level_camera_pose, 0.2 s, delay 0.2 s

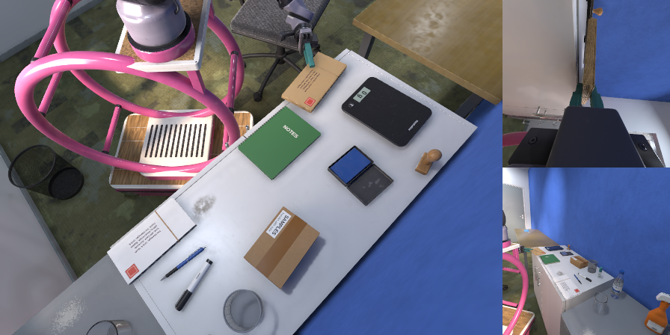R 139 728 700, 9 0 -100, 1 -100 0, 13. Camera 746, -8 91 42, 100 9 0
R535682425509500400501400500013

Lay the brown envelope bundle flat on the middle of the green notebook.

R531672415503507400507400493000
